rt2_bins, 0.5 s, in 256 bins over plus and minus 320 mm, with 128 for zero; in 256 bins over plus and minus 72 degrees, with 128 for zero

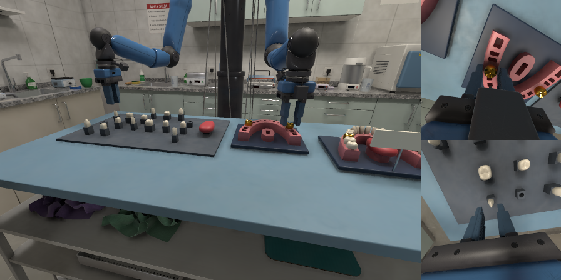R 479 -399 997, 0 0 -100, 100 0 0, 27. L 524 278 969, 0 0 -100, 25 -97 0, 32. Base. Camera 1162 164 1151, -90 -21 -38, -23 97 0

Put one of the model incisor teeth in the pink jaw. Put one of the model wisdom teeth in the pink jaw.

0 128 128 128 128 128 128 183 127 124 139 128 128 124 161 128 128 128
